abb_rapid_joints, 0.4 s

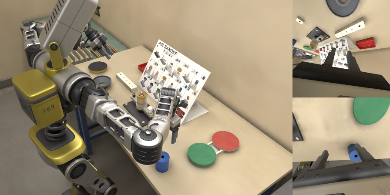R joints 67 98 -72 132 89 -84 34, 278 -375 116, 0 0 -100, -1 -100 0, 85. L joints 87 75 -82 117 105 -57 160, 440 209 202, 33 -56 -76, 86 51 0, 36. Torso joints 436. Base. Camera -330 -886 934, 55 57 -62, 72 -69 0
T_ROB_R: MoveAbsJ [66.7,98.4,-72.0,132.0,89.2,-83.9,34.5], vmax, fine, tool0;
T_ROB_R: g_MoveTo 85.4;
T_ROB_L: MoveAbsJ [87.0,74.8,-82.1,117.4,104.6,-56.6,159.9], vmax, fine, tool0;
T_ROB_L: g_MoveTo 35.8;
Set_torso [435.8];
Set_base [0.0,0.0,0.0];

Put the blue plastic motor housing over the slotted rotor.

T_ROB_R: MoveAbsJ [68.9,115.6,-81.4,134.7,89.1,-76.0,15.7], vmax, fine, tool0;
T_ROB_L: MoveAbsJ [87.0,74.7,-82.1,117.3,104.5,-56.6,159.9], vmax, fine, tool0;
